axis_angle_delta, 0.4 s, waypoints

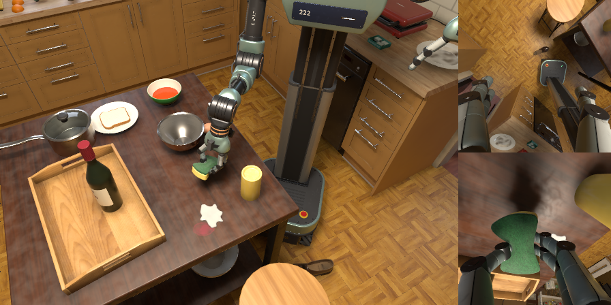R 548 -257 98, 24 -9 -97, 32 95 -1, 18, tips 0 -37 145, 12 -2 146, -12 -2 146. L 314 327 457, 0 0 -100, 0 -100 0, 126, tips 0 75 145, 12 -74 147, -12 -74 147. Camera 1201 0 974, -63 -19 -75, -29 96 0

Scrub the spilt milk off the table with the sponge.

right position: 5.1 0.5 -1.0; rotation: 0.45 -0.08 0.89 0.4; gripper: 0.4; thumb: 0.0 2.2 -0.5; index: 0.0 -1.5 -0.8; middle: 0.0 -1.5 -0.8
left position: 0.0 0.1 -0.1
